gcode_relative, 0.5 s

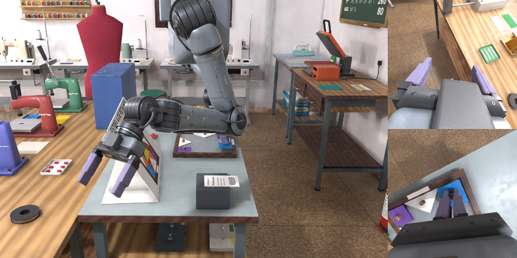R -150 -117 904, -25 12 -96, 42 91 1, 11. L 306 563 1096, 49 59 -64, 77 -64 0, 94. Base. Camera 202 1301 1489, -14 -93 -34, -99 15 0

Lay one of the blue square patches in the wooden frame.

T1 G91 G1 X0.6 Y1.6 Z-7.7 A0.0 B0.0 C0.0 S0.0
